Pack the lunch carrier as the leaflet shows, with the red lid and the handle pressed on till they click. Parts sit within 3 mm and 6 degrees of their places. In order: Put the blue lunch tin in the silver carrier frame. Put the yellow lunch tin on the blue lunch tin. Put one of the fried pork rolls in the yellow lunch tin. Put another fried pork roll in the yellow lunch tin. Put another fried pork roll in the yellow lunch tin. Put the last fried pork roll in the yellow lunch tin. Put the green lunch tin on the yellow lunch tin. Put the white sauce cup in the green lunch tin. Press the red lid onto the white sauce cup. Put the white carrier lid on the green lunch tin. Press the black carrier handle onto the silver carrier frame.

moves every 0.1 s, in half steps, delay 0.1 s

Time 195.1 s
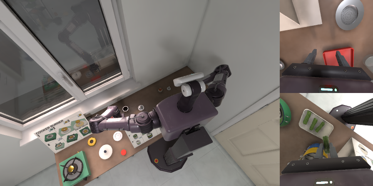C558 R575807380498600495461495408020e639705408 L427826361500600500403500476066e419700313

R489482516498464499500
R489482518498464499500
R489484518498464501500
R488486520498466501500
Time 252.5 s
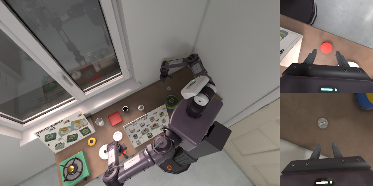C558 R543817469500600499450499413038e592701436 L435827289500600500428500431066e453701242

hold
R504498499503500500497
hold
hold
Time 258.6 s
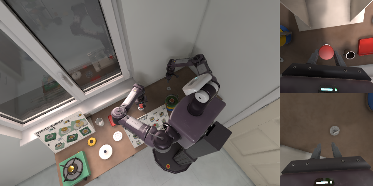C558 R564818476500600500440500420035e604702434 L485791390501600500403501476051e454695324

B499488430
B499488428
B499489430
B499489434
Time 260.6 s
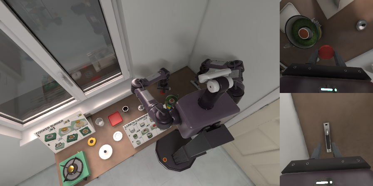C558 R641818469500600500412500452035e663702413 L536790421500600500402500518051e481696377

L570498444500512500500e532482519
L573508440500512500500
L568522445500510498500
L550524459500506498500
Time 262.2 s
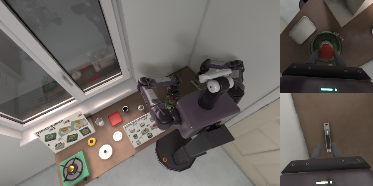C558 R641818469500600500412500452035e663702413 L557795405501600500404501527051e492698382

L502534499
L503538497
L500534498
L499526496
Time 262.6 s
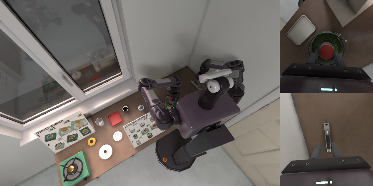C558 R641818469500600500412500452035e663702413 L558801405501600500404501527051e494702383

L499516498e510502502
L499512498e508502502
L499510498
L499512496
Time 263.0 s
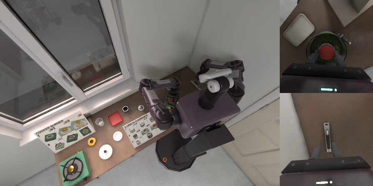C558 R641818469500600500412500452035e663701413 L558806405501600500404501527051e495704383

L499510498
L499512498
L499510496500502500514
L499506496500502500511
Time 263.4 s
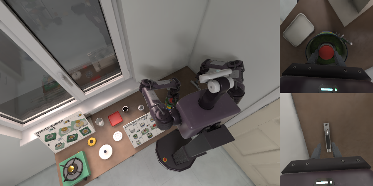C558 R641818469500600500412500452035e663702413 L558807405501600500404501527051e496704383

L499502496
hold
hold
hold
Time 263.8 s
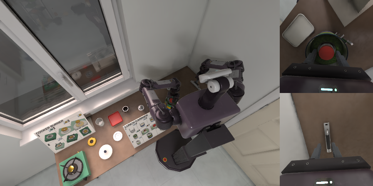C558 R641818469500600500412500452035e663702413 L558807405500600500404500528065e496705383

L499496498
hold
hold
hold
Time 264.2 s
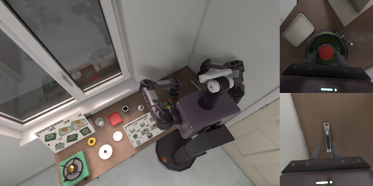C558 R641818469500600500412500452035e663701413 L558807405501600500404501528062e496705383

L499480498
L499460498500498500500
L497450497
L491450496496496501500
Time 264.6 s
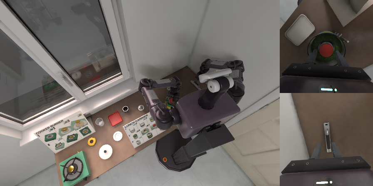C558 R641818469500600500412500452035e663702413 L558802405501600500404501527062e495703383

L469456500491492502500e482472497
L444462502489488503480e471468493
L417466502489488503500e460454488
Re493504502 L399468499491490502500e448438478
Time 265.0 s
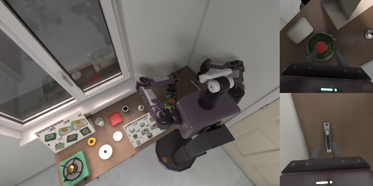C558 R641818469500600500412500452035e663702413 L549792406499600494402500521062e490696382

L392472493493492502500e444444469
L390478484494494500500e440460460
L392486479494494500500
L391490474496494501500
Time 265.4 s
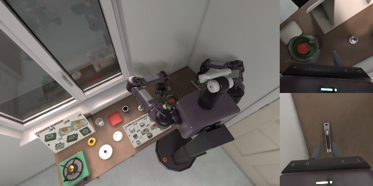C558 R641818469500600500412500452035e663702413 L526787404499599488401501515042e476684374

L391494468496496501500
L393498465496496501500
L394502461496496501500e455490443
L396506455496496501500
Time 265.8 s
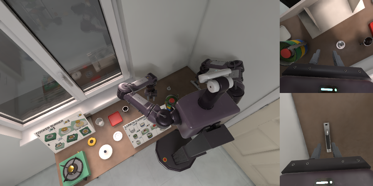C558 R641818469500600500412500452035e663702413 L502786397499599485401501511042e462682360

L399508452498496501500
L400512448498498501500
L402514446498498501500
L405516443498496501500
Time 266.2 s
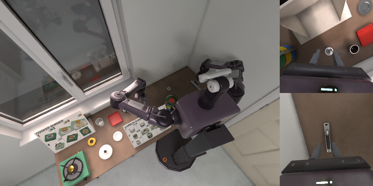C558 R641818469500600500412500452035e663702413 L480788387499598483400501509042e452682344

L408518439498496501500
L409520438498498501500
L411522436498498501500
L416524431498498501500
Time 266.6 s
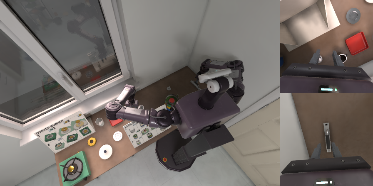C558 R641818469500600500412500452035e663702413 L459793373499598481400501507042e447684328

L417524429498498501500e493524440
L419526428498498501500e497524446
Re493504504 L422528426498498501500e501522449
L424528425
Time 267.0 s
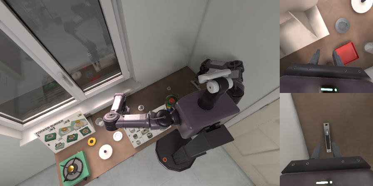C558 R641818469500600500412500452035e663702413 L441799358499598479400500505042e445689313

L425530421498498500500
L427530422498498501500
L431530421500498502500
L434530419500498502500
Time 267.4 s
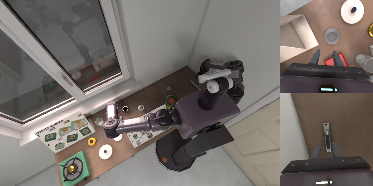C558 R641818469500600500412500452035e663702413 L424806340500597477400501504042e446691303

L435530415
L437530414498498500500
L439530414
L441532415
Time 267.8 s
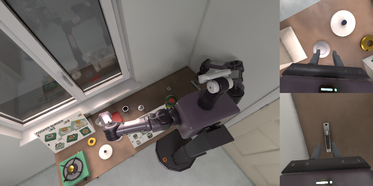C558 R641818468500600500412500452035e663702413 L410813322500597476400501502042e446693300

L444530411500500502500e502520507
L446528412e502526509
L452526412500498502500e501530513
L460524424
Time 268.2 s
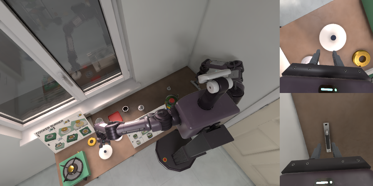C558 R641818469500600500412500452035e663702413 L397820302500597476400501502042e446697301

L470516441
L481508462
L493504480
hold
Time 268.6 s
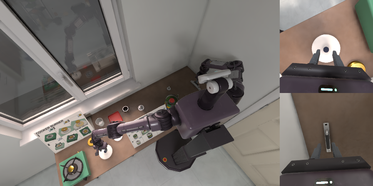C558 R641818469500600500412500452035e663702413 L391824291500597476400500502042e447703304

hold
L502496500
L502498500
L502510499
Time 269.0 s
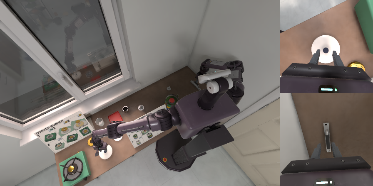C558 R641818469500600500412500452035e663702413 L391824291500597476400500502042e447703304

L502522499
L502532500
L502538500
L502534499
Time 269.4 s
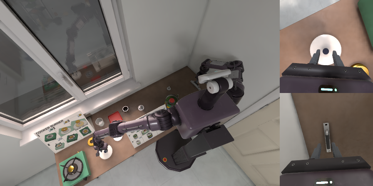C558 R641818469500600500412500452035e663702413 L391830291500597476400500502042e448708306

L502522499500500502460
L502510499500500502460
L502504499500500500460
hold
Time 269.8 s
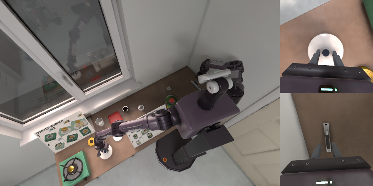C558 R641818469500600500412500452035e663702413 L391835291500597475400500502042e450714309

hold
L502498499502500500468
hold
hold
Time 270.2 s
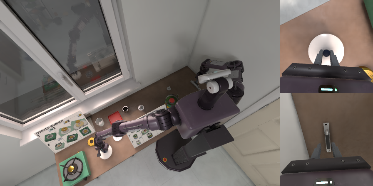C558 R641818469500600500412500452035e663702413 L391835291500597476400500502023e450715309

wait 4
L504498501
L506498501
L504498501500500500500
L504498499
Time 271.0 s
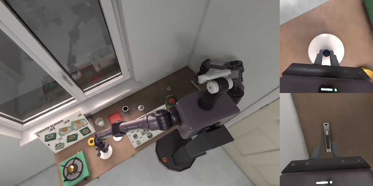C558 R641818469500600500412500452035e663702413 L391835291500597476400500502023e450714309

hold
hold
L502480499
L502464500
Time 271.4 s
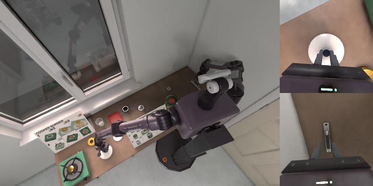C558 R641818469500600500412500452035e663702413 L392835291500597476400500502023e450714309

L502460507
L506466518
L510466540
L515464562
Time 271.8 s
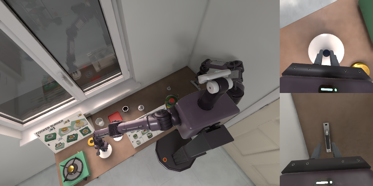C558 R641818468500600500412500452035e663702413 L392828293500597476400500502023e447706306

L523460578
L532458586
L537458590
L543458589
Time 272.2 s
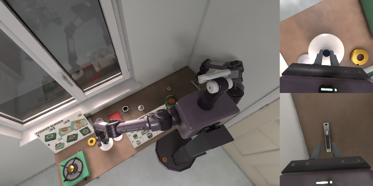C558 R641818469500600500412500452035e663702413 L396820310500597476400500502023e446699305

L548460588
L552462586
L557462583
L560464579e499488520
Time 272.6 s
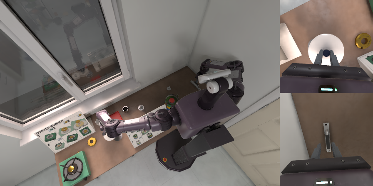C558 R641818469500600500412500452035e663702413 L406811330500597476400500502023e446696305

L565466576
L570466575
L574466573
L575466569
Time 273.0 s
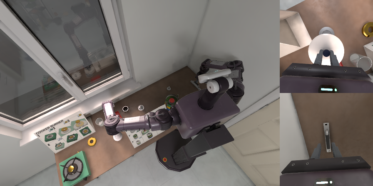C558 R641818469500600500412500452035e663702413 L420804347500597476400500502023e445694309

L578470565
L581472562
L584472559e502496550
L586472559e504488557
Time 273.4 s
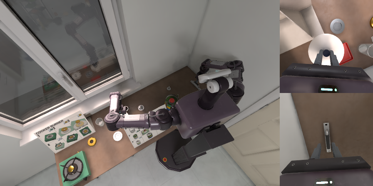C558 R641818469500600500412500452035e663702413 L436797363500597476400500502023e445694316

L589472556e507480562
L592474552e511472571
L592478550e516468576
L591478548e522472576
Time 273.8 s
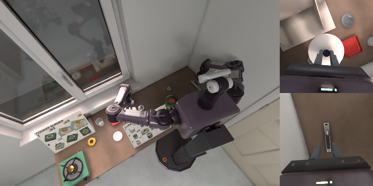C558 R641818469500600500412500452035e663702413 L456791376500597476400500502023e447690328

L592478544e525478572
L594480543e531480574
L596482543e538482578
L597484541e544482577
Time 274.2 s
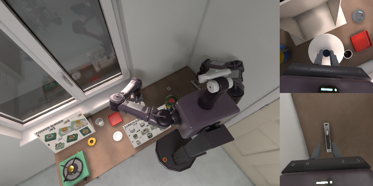C558 R641818469500600500412500452035e663702413 L476787387499597476400500502023e452684344

L597484541e549482574
L597486539e552492571
L597486539e555498568
L597488539e567488569
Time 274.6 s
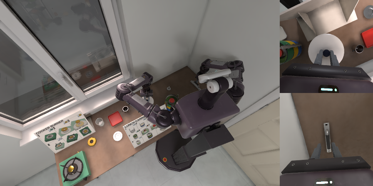C558 R641818469500600500412500452035e663702413 L498784396499597476400500502023e462680360

L595490539e576488567
L595490541
L587494539
L576496534
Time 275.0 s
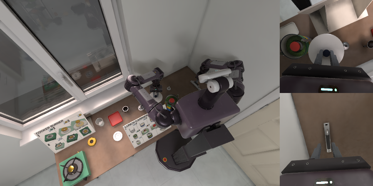C558 R641818469500600500412500452035e663702413 L519782406499597475400500502023e476679374

L556496524
L535496515
L515498506
L502498499
